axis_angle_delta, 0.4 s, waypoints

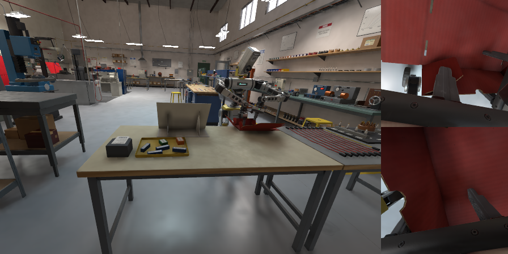R 354 -48 13, 3 1 -100, 100 5 3, 83. L 350 85 69, 17 -26 -95, 0 -96 27, 0. Base. Camera 1845 -714 485, -94 9 -32, 8 100 5

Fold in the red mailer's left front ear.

right position: 0.0 -0.2 -0.7; rotation: -0.15 0.99 0.03 1.5; gripper: 8.3
left position: -1.7 -1.8 -1.3; rotation: 0.41 0.91 0.07 8.1
base: 0.0 0.0 0.0
